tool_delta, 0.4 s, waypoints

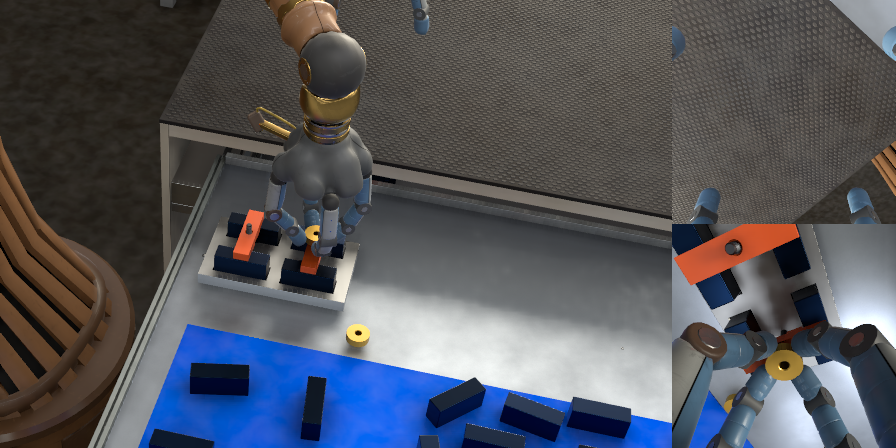R 62 1065 1138, 0 100 0, 98 0 21, 25, tips 0 -22 179, 22 0 179, -1 23 179, -23 0 178. L 94 871 1424, 0 100 0, -33 0 -94, 195, tips 0 110 179, 110 0 179, 0 -110 179, -110 0 179. Camera 1147, 6 68 74, 100 -8 0

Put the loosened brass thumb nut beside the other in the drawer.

R501500498500500414485t500513493i482499491m501482490r516500492 L500500500500500500500
